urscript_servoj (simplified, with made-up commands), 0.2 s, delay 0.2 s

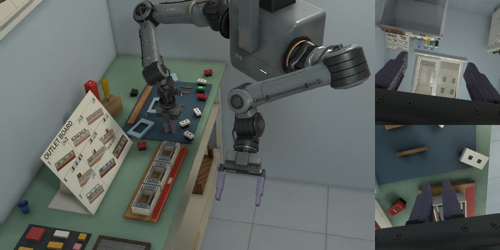R joints 67 68 -106 128 -64 -29 104, 275 -300 79, 1 0 -100, -64 77 0, 20. L joints 142 47 -147 129 -81 -39 -156, 512 431 420, 67 55 -50, -64 77 0, 94. Torso joints 605. Base. Camera 1098 1145 1403, -42 -66 -62, -81 58 -7
right: servoj([1.1705, 1.1811, -1.8419, 2.2270, -1.1156, -0.5045, 1.8204])
right: rq_move(202)
left: servoj([2.4847, 0.8202, -2.5662, 2.2508, -1.4070, -0.6860, -2.7186])
left: rq_move(0)
set_torso([0.605])
set_base([0.000, 0.000, 0.0000])

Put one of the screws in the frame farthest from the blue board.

right: servoj([1.0729, 1.5092, -1.8882, 2.3129, -0.9265, -0.5437, 1.4893])
left: servoj([2.4835, 0.8179, -2.5662, 2.2504, -1.4088, -0.6855, -2.7155])
